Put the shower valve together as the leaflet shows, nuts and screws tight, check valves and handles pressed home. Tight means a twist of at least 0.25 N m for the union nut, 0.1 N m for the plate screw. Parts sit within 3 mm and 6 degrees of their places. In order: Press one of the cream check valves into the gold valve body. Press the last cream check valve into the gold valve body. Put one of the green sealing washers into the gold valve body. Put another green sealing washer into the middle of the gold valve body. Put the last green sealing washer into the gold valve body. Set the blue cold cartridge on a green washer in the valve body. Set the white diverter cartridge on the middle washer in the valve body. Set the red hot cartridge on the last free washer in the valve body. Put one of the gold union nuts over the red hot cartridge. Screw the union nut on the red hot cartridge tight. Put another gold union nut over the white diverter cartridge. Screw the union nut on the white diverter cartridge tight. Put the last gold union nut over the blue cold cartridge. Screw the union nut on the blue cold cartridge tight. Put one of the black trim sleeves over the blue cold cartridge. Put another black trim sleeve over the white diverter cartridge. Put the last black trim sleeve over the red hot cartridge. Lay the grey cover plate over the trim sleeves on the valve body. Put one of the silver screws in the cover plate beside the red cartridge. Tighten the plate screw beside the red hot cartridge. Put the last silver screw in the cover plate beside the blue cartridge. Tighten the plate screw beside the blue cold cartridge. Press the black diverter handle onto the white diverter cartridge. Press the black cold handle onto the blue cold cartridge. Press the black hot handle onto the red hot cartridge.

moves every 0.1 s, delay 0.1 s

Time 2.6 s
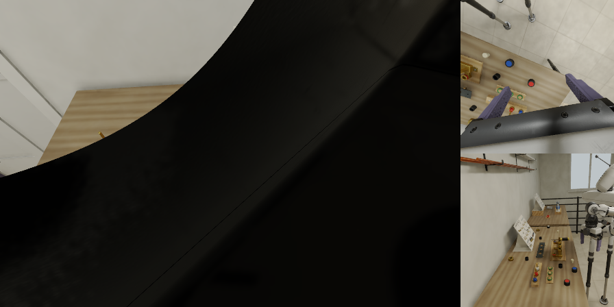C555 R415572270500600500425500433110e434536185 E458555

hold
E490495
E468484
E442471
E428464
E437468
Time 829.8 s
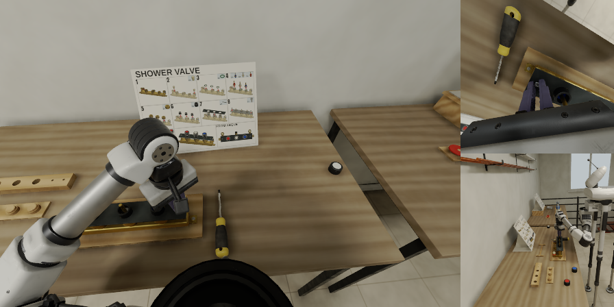C546 R468617314500600501422500438009e410598257 E494547

R500500500500543500500
R500501500500543501500
R500501500500543501500
R500501500499543500500
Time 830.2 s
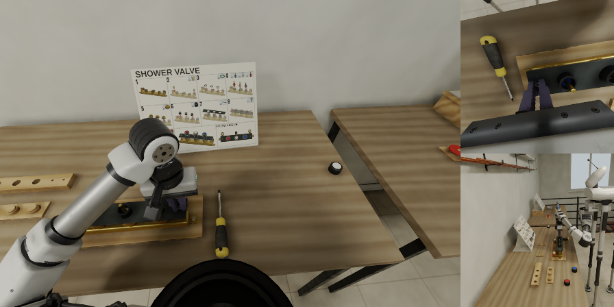C546 R468617314500600501400500493009e410599258 E494547

R500500500499543500500
R500500500500531501500
R500500500500515501500
R500500500500504500500
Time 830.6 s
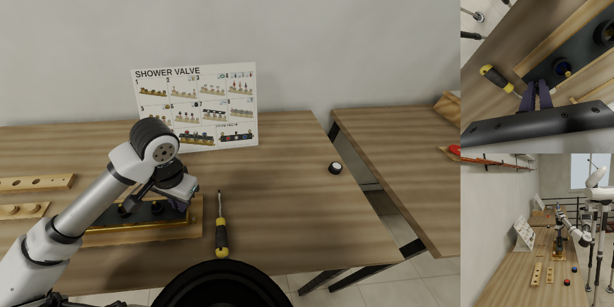C546 R468617314500600501408500539009e410599258 E494547

hold
hold
R500500500500500500515
R500500500500500500507
hold
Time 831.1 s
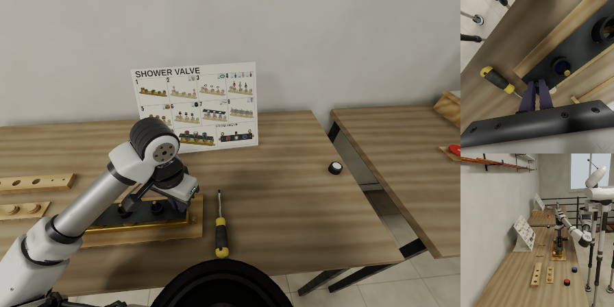C546 R468617314500600501409500542009e410599258 E494547

hold
hold
hold
hold
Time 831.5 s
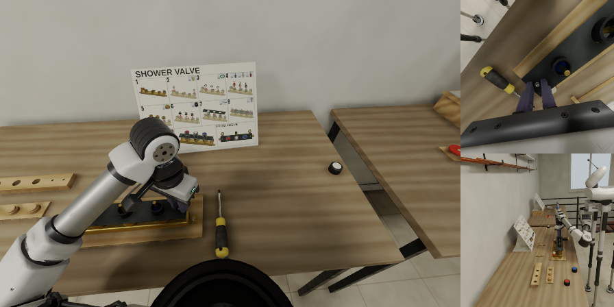C546 R468617314500600501409500542016e410599258 E494547

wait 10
R500500500500497500500
R500500500500486500500
R500500500500476500500
R500500499500471500500
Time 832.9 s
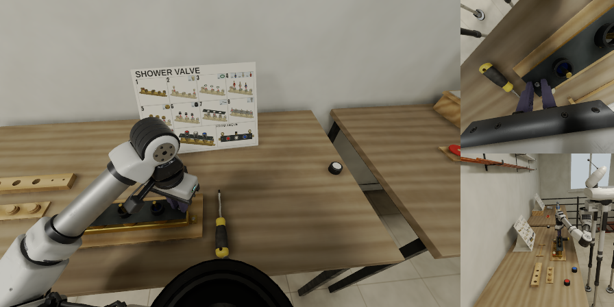C546 R468617314500600500405500531016e410598258 E494547

R500500499500471500500
R500500499500471500500
R500500500500471500500
R500500500500470500500
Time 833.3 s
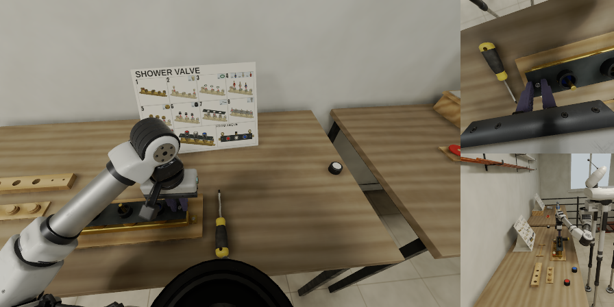C546 R468617314499600500400499491016e410596257 E494547

R499500500500470500500
R499500500500471500500
R500500500500471499500
R500500501500471499500
